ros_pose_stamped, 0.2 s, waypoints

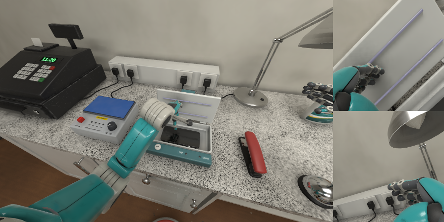R 375 -230 268, 22 96 -15, 97 -20 13, 63, tips 10 -8 81, 14 69 82, 3 70 83, -8 70 80, -19 69 68. L 406 49 101, 22 -21 -95, -97 0 -22, 63, tips 10 16 77, 14 -78 77, 3 -81 76, -8 -79 76, -18 -74 64. Camera 111 18 424, 69 17 -70, 24 -97 0
right_pose: {position: {x: 0.3746, y: -0.2304, z: 0.2684}, orientation: {x: -0.560, y: -0.509, z: -0.536, w: 0.374}}
right_gripper: {position: 0.0634}
right_thumb: {thumb_x: 0.0098, thumb_y: -0.0076, thumb_z: 0.0813}
right_index: {index_x: 0.0139, index_y: 0.0694, index_z: 0.0821}
right_middle: {middle_x: 0.0026, middle_y: 0.0698, middle_z: 0.0827}
right_ring: {ring_x: -0.0083, ring_y: 0.0701, ring_z: 0.0803}
right_little: {little_x: -0.0186, little_y: 0.0686, little_z: 0.0676}
left_pose: {position: {x: 0.4061, y: 0.0485, z: 0.1014}, orientation: {x: -0.690, y: 0.708, z: -0.155, w: 0.004}}
left_gripper: {position: 0.0634}
left_thumb: {thumb_x: 0.0099, thumb_y: 0.0162, thumb_z: 0.0770}
left_index: {index_x: 0.0138, index_y: -0.0777, index_z: 0.0770}
left_middle: {middle_x: 0.0032, middle_y: -0.0813, middle_z: 0.0763}
left_ring: {ring_x: -0.0083, ring_y: -0.0785, ring_z: 0.0757}
left_little: {little_x: -0.0181, little_y: -0.0743, little_z: 0.0635}

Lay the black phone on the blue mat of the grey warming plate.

right_pose: {position: {x: 0.3747, y: -0.2305, z: 0.2685}, orientation: {x: -0.560, y: -0.509, z: -0.536, w: 0.374}}
left_pose: {position: {x: 0.3961, y: 0.0358, z: 0.0754}, orientation: {x: -0.702, y: 0.707, z: -0.088, w: -0.027}}
left_thumb: {thumb_x: 0.0099, thumb_y: 0.0163, thumb_z: 0.0769}
left_index: {index_x: 0.0138, index_y: -0.0778, index_z: 0.0769}
left_middle: {middle_x: 0.0031, middle_y: -0.0792, middle_z: 0.0769}
left_ring: {ring_x: -0.0083, ring_y: -0.0787, ring_z: 0.0756}
left_little: {little_x: -0.0185, little_y: -0.0759, little_z: 0.0619}
